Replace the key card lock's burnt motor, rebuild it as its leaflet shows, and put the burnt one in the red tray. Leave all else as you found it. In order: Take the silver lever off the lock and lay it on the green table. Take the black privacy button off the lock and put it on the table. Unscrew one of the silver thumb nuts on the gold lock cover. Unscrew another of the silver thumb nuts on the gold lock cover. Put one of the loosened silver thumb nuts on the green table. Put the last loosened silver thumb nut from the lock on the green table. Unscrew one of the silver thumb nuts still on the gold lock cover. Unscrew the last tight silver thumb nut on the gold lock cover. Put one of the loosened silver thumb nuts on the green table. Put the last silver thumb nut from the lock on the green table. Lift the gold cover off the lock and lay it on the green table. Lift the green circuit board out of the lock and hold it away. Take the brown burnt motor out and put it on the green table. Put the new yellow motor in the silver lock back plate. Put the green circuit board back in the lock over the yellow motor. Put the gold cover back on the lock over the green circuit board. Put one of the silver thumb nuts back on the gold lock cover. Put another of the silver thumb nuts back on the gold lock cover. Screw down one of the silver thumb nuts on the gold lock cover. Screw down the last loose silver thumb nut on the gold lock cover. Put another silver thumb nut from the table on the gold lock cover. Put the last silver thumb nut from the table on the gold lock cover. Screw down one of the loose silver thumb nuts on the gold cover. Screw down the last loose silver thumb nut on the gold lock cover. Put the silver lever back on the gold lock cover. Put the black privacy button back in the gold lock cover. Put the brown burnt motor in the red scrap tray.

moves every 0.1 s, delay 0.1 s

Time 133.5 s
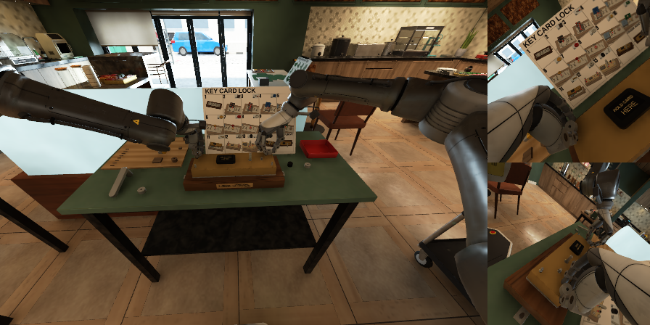C538 R523585383501600500403501474016t516534634i526565636m506566635r489546560e602525323 L456585379500600500502500400016t516466634i526434635m506434635r489454560e386504303

R500500500500463500500t500514495 L500500499500463501500t500485495
R500500500499464499500t500514496e458511519 L499500499500463501500t500486495e535493517
R500500499499464499500t499514496 L499499499500464501500t500486495
R500499499500474499500t499514496i498489496 L500499499500475501500t499486496
R500500499500488499500t499514496 L500499499500489501500t499490497i499507498m500503498
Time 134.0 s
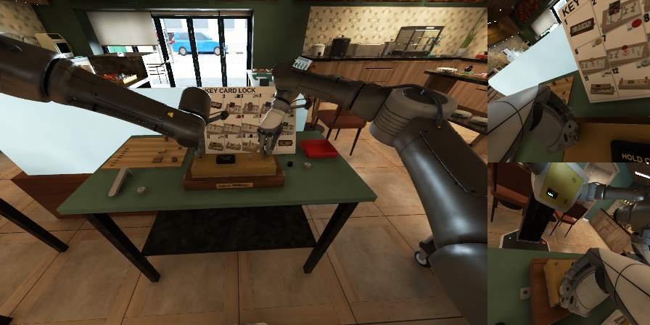C538 R523584382499600500439500421016t516534633i526565636m506567635r489546560e585531332 L456585379500600501563500422016t516467633i526434635m506434635r489454560e402500311

Rt499513496 Lt499490497i499506498
Rt499513496 Lt499489497
Rt499512496i498491497 Lt499489497m500504499
R500499499500501499500t500506499i499496499m500497499 L499499499500501500500t500495499i499503499m500502499
R500499499500503499500t500500501i500501500m500501500 L499499499500503500500t500501500i500500501m500500499
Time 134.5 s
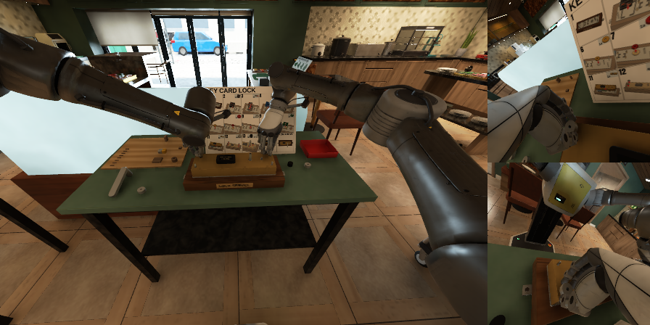C538 R523584382500600500444500417016t516534633i526565636m506567635r489546560e582532333 L456585379500600501567501425017t516467633i526434635m506434635r489454560e404500312

R500499499500505500500t500499500 L500499499500506500500i500499500m500499500
R500498499500508500500 L500499499500508500500m500499500
R499497499500512500500t500499500i500501500m500501500e507496497 L499498499500512500500t500500499i500499499m500499500
R499497499500517500500t500498500i500502500m500502500 L500497499500517500500t500502500i500498500m500498500
R499497499500527500500t499495500i499506500m500505500r500499502 L500497499500527500500t499506500i500493500m500493500r500501502e477503489
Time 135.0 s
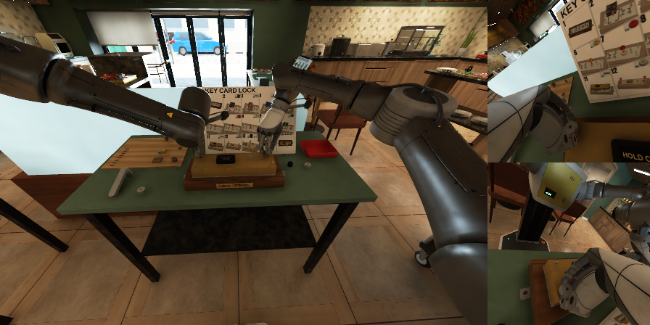C538 R523584382501600500431501427021t515532634i527568636m506569635r489546560e585531332 L455585379499600500554501416021t515469633i526433635m506432635r489454560e401500310

R500498499501538500500t499495500i499509499m500506500r500499505 L500498499499539499500t499506500i500493500r500502505
R501498498501545501500i499506499r500497507e540486479 L500498498500545499500t499504501r500501506
R500498498501547501500r500498507 L499499498500547499500t500500501i499498500r500501506
R500498498501547501500r500499506e529476476 L499499499500547499500r500501505e476507485
R500499499501546501500i500499500m501500500 L499499500500547499500m501499501r500501504
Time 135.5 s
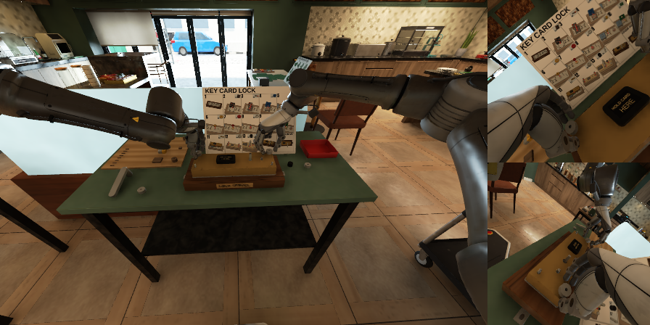C538 R523584383502600499400502494033t515527634i526576635m506575635r489543568e602524323 L456584379499600499482499402033t514475634i526425635m506425635r489456568e386504303

R501500499501543501500e510465479 L499498499500543499500
R501500498501538501500 L499498500500538498500
R500499498502535501500 L500498501501535498500e492523508
R500499498501534500500 L501498500500534499500e487543513
R499499498501534500500e498493497 L499499499499534500500
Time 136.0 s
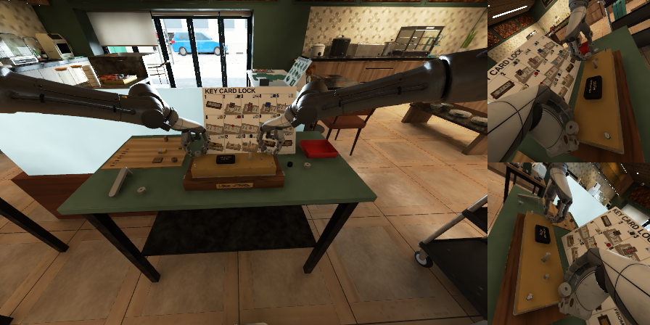C538 R524584383501600499422502563033t515526634i526575635m507575635r489543571e606506313 L455584380499600501421500439033t515474634i525425635m507424636r489456571e380507300

R500500498501536500500 L500499499499537500500
R501499499501541501500 L502498499499542499500
R500499499501545500500 L502499499499545499500
R499498500501547499500 L500499499499546500500e532526532
R499498500501547499500 L500500498499547501500
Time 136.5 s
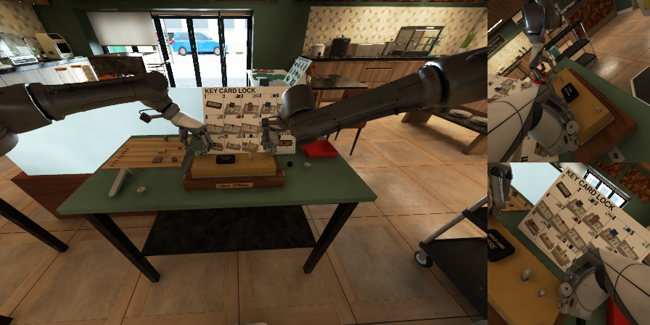C538 R524584383499600498486501599033t515526634i526575635m507575635r489543571e603504313 L455584380500600501401500510033t515474634i525425635m507424636r489456571e382526310

R500498499501546499500e457491517 L501499498499547501500e546514531
R500500499500542498500 L501500498499543501500
R500500499500532498500 L501501499499532501500
R499501498500521498500 L501502499499521502500e530501513
R499500498500510499500
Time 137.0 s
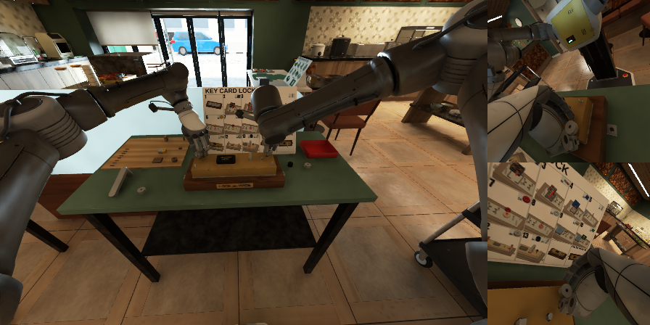C538 R524584383499600500555501583033t515526634i526575635m507575635r489543571e585500320 L456585379502600500432501574033t515474634i525425635m507424636r489456571e401533323

hold
L500499498500500501500
hold
Rt500502500i500499500m500497500 Lt501496500i500502500m500504500
R501500500t501504500i500497500m500495500 Lt501494500i500505500m500506500
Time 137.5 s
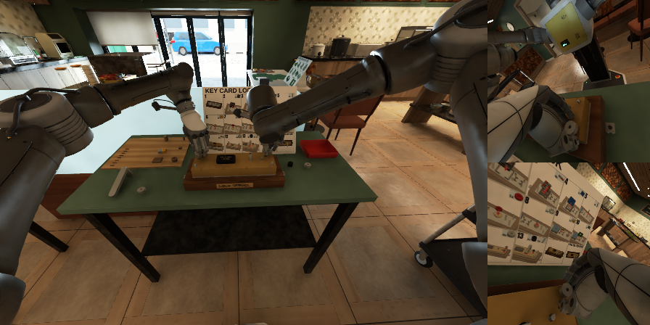C538 R524584382499600500559501580032t515526634i526575635m507575635r489543571e582500321 L456585379500600500436500577033t515474634i525425635m507425636r489456571e405532324

Rt501504500m500495500 L501499499m500506500
R500499499500499499500t501504500i500497500m500495500 L501499499500499500500t501495500i500505500m500506500
R500499499t501503500i500497500m500495500 L500500499t501495500i500505500m500506500
R500499499500498500500t500501500i500497500m500495500 L499500499500499500500t500500499i500505500m500506500
Rt500498500i500497501m499500500 L500499499500498500500t500497499i500501500m499503499
